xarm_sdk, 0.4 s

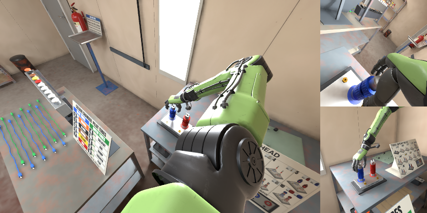R 353 -533 975, 3 -8 -100, 98 21 2, 61, tips 15 9 124, 24 85 126, 7 85 125, -10 40 66. Base. Head -52 50. Camera 97 -61 1633, 40 -51 -77, -79 -61 0
arm.set_servo_cartesian([353.2, -533.2, 975.1, 179.1, 4.7, 102.1])
arm.set_gripper_position(544)
arm.move_thumb(15.2, 8.6, 124.2)
arm.move_index(24.1, 85.1, 125.8)
arm.move_middle(6.6, 85.0, 125.4)
arm.move_ring(-9.9, 40.5, 65.9)
base.move(0.0, 0.0, 0.0)
head.move(-52.1, 50.0)

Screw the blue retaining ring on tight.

arm.set_servo_cartesian([352.6, -533.0, 976.2, 179.4, 6.9, 108.3])
arm.set_gripper_position(545)
arm.move_thumb(15.3, 8.3, 124.2)
arm.move_index(24.1, 85.7, 124.9)
arm.move_middle(6.6, 84.9, 125.4)
arm.move_ring(-9.9, 40.6, 65.3)
base.move(0.1, 0.0, 0.0)
